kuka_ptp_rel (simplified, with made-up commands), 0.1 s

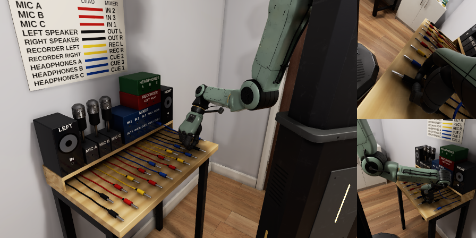R joints -10 7 74 32 -99 -118, 400 156 4, 0 0 -100, -61 79 0, 0, tips 22 45 128, 25 65 130, 8 53 78, -14 49 70. Torso joints 789. Base. Camera -464 469 539, 88 -25 -39, -27 -96 2

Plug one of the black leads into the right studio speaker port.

PTP_REL {A1 0.75, A2 -2.16, A3 4.09, A4 0.15, A5 -0.09, A6 3.44}
SET_ring({ring_x 0.0, ring_y 0.4, ring_z -1.0})
